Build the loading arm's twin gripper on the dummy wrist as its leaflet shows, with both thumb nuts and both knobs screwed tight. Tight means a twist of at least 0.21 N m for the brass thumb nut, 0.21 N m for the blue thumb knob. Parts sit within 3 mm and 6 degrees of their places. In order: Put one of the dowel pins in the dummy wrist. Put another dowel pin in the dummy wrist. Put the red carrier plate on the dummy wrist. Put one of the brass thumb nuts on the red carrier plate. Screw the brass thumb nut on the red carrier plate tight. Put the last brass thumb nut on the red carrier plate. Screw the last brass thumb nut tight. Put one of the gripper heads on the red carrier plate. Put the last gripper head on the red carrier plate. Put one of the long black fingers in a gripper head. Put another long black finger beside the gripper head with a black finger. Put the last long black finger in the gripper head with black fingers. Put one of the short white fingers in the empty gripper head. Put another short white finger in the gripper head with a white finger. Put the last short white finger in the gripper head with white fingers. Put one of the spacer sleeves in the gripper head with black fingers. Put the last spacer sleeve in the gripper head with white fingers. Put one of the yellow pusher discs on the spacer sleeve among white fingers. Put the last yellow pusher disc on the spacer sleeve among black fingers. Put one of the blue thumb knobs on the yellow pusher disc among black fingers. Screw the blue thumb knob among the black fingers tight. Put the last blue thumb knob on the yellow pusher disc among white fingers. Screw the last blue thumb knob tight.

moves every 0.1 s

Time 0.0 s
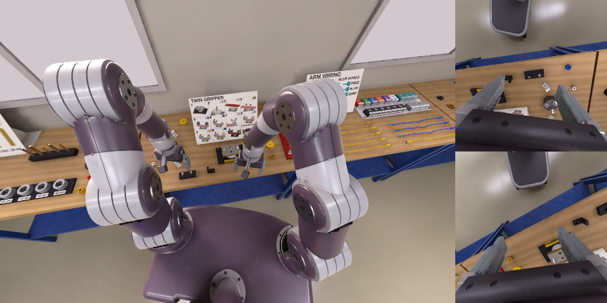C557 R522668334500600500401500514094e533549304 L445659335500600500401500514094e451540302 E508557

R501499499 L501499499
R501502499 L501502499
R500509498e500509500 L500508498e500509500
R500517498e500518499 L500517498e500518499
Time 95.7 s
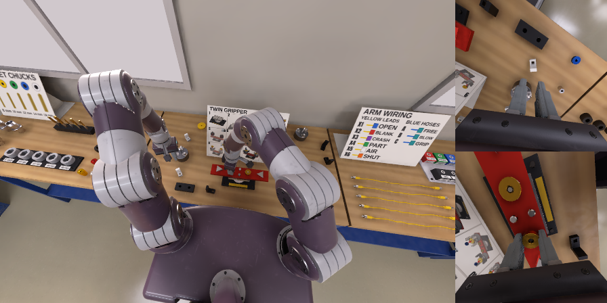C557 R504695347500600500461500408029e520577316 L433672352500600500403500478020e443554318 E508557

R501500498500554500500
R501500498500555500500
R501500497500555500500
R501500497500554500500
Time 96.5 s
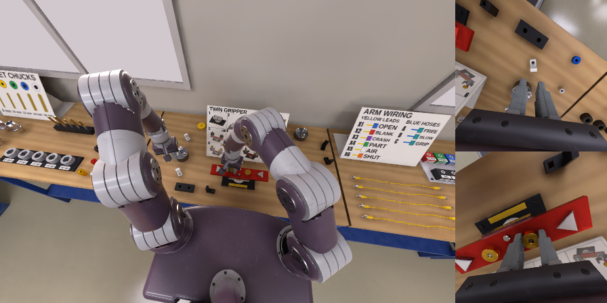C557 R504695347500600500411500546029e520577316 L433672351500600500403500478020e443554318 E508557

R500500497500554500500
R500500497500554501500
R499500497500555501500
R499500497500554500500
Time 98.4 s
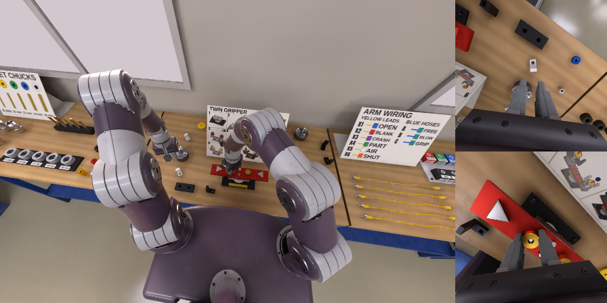C557 R505695347500600500573500569029e520577316 L433672352500600500403500478020e443554318 E508557

hold
hold
R501499499500500500514
R501499499500500500511
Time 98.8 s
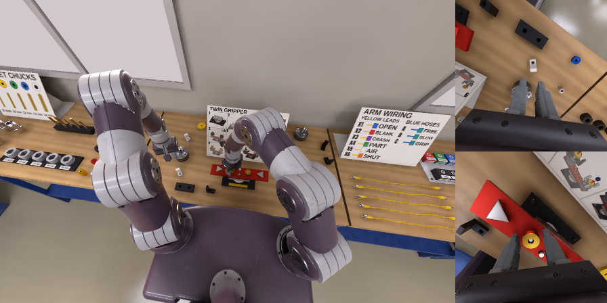C557 R505695347500600500573500569041e520577316 L433672352500600500403500478020e443554318 E508557

hold
hold
R500499499500496500500
R499500499500481501500
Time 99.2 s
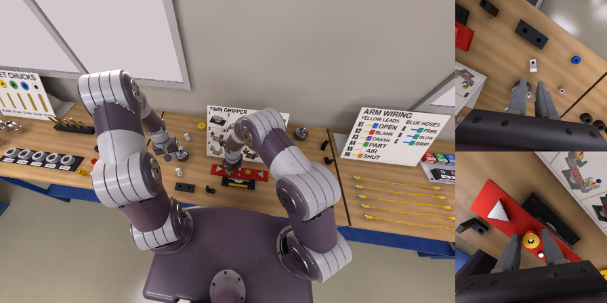C557 R505695347500600500568500573040e520577316 L433672352500600500403500478020e443554318 E508557

R499500499500466501500
R500500499500455500500
R501499499500449500500
R501499499500447500500
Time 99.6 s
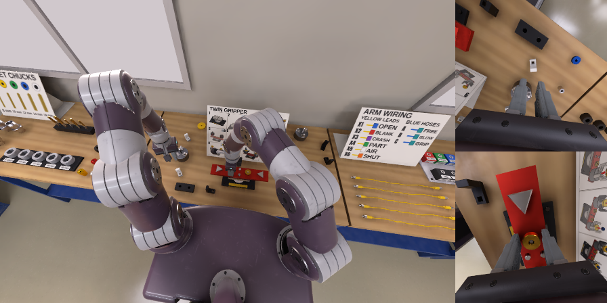C557 R504695347500600500507500600040e520577316 L433672352500600500403500478020e443554318 E508557

R501499499500446500500
R501499499500445501500
R501499498500445501500
R501499499500445500500
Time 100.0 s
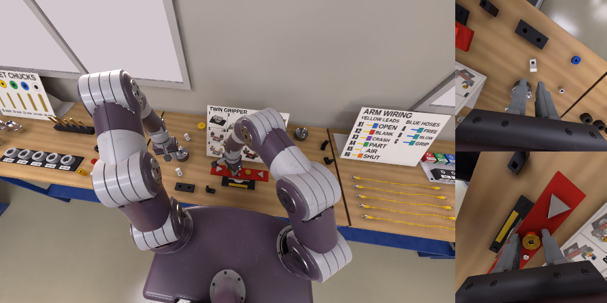C557 R504695347500600500432500573040e520577316 L433672352500600500403500478020e443554318 E508557

R501499499501445500500
R501499499500445500500
R501499499500445500500
R501499499500446500500
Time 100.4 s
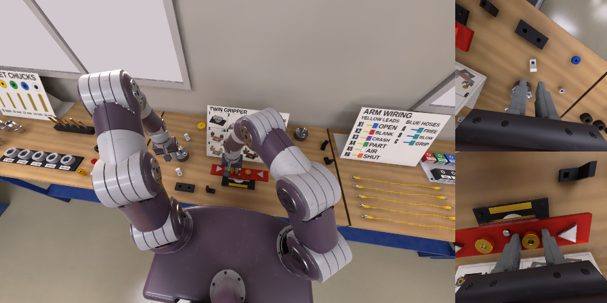C557 R504695347500600500400500499040e520577316 L433672352500600500403500478020e443554318 E508557

R501500499500446500500
R501499499500446500500
R501499499500446500500
R501499499500446500500
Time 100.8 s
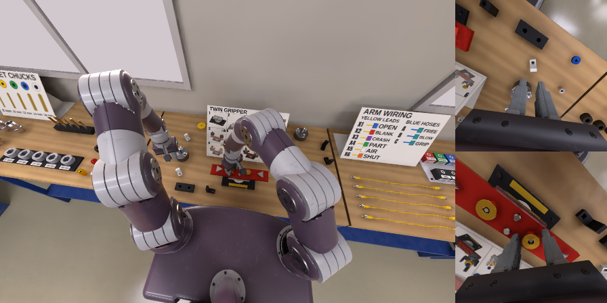C557 R504695347500600500432500427040e520577316 L433672352500600500403500478020e443554318 E508557

R501499499500445500500
R501499499501445500500
R501499499501445501500
R501499499500446500500
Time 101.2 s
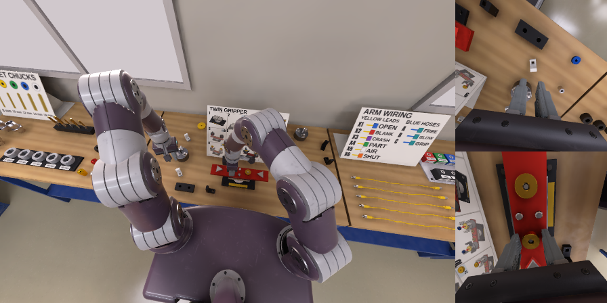C557 R505695347500600500508500400040e521577316 L433672352500600500403500478020e443554318 E508557

R501499499500445500500
R500499499500446500500
R500499499500446500500
R501499499501446500500
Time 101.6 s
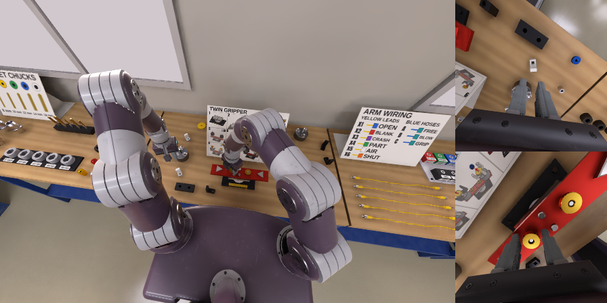C557 R504695347500600500578500438040e520577316 L433672352500600500403500478020e443554318 E508557

R501499499501447500500
R501499498500453500500
R501500498500463500460
R501500499500479501500
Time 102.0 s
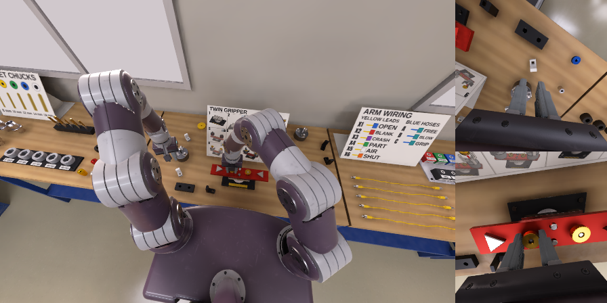C557 R504695347500600500600500496029e520577316 L433672352500600500403500478020e443554318 E508557

R500499499500493501500
hold
hold
hold
R500500499500516500500
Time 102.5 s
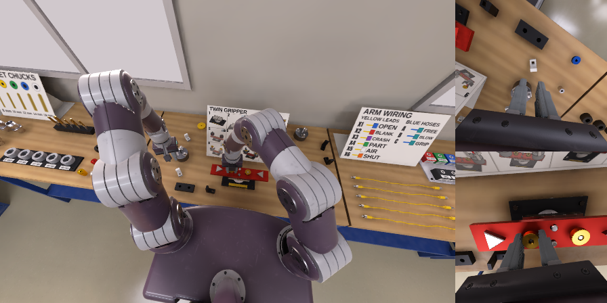C557 R504695347500600500600500498029e520577316 L433672352500600500403500478020e443554318 E508557

R500500499500533500500
R501500499500545500500
R501500499500552500500
R501500499500554500500
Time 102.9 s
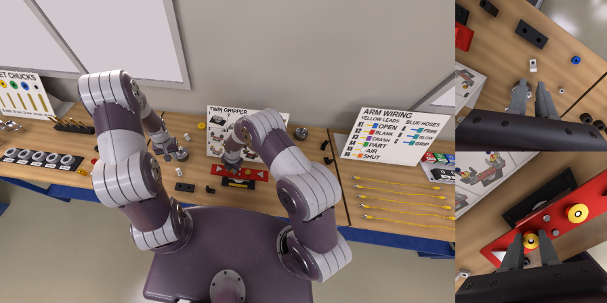C557 R504695347500600500580500440029e520577316 L433672352500600500403500478020e443554318 E508557

R501500499500555500500
R501500499500554500500
R501500499500555500500
R501500499500555500500
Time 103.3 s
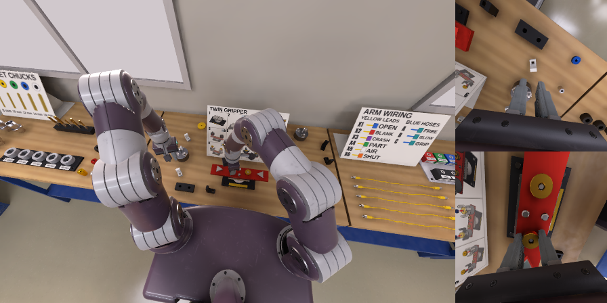C557 R504695347500600500511500401029e520577316 L434672352500600500403500478020e443554318 E508557

R501500498500554500500
R501500498500554500500
R501500498500555500500
R501500498500555500500
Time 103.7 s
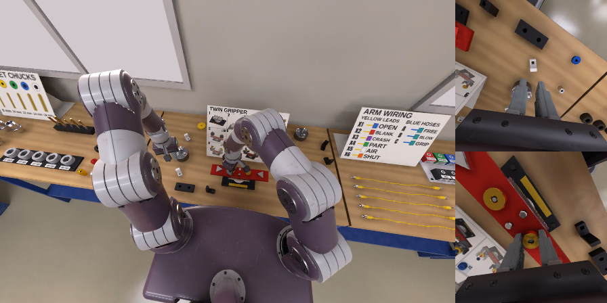C557 R504695347500600500435500424029e520577316 L433672352500600500403500478020e443554318 E508557

R501500498500554500500
R501500498500555500500
R500500498500555500500
R500500498500554500500
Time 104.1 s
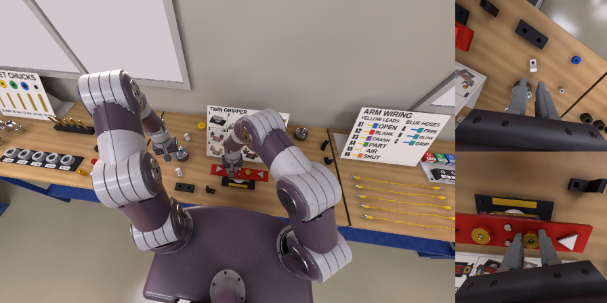C557 R504695347500600500400500496029e520577316 L433672352500600500403500478020e443554318 E508557

R500500498500554501500
R500500498500555501500
R500500498500555500500
R500500498500555501500
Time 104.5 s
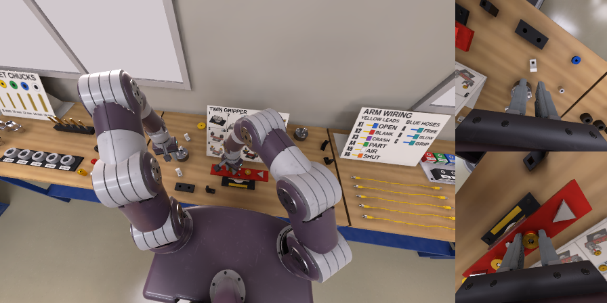C557 R504695347500600500429500570029e520577316 L433672352500600500403500478020e443554318 E508557

R500500498500555501500
R500500498500555501500
R500500498500554500500
R500500498500555500500
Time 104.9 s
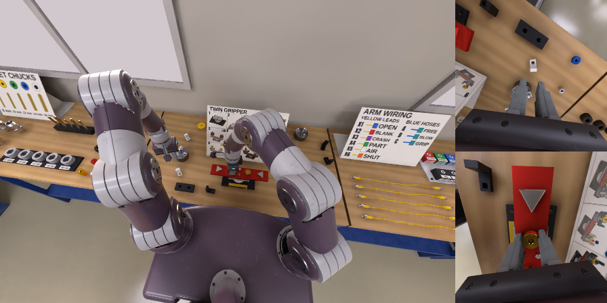C557 R505695347500600500503500600029e520577316 L433672352500600500403500478020e443554318 E508557

R500500499500553501500
R500500499500548501500
R500500499500539500500
R500500499500523500500
